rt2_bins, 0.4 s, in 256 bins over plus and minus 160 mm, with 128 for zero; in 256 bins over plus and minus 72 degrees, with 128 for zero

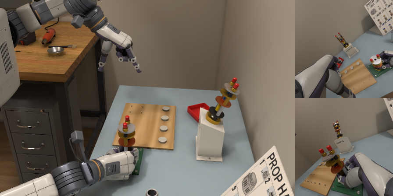R 537 -106 867, 4 93 -38, 99 0 10, 8, tips 19 31 124, 15 65 125, 7 44 73, -10 40 64, -22 40 58. L 499 30 1071, 2 1 -100, -100 0 -2, 72, tips 15 13 123, 15 -106 124, 6 -44 74, -10 -40 66, -21 -39 60. Base. Camera 677 -840 1475, -9 86 -50, 99 11 1

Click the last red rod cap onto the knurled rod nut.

0 128 125 132 128 128 128 222 131 127 128 128 131 128 128 128 128 128 128 128 128 128 128 128 128 128 128 128 128 64 128 128 128 128 128 128 128 128 128 128 128 128 128 128 128 128 128 128
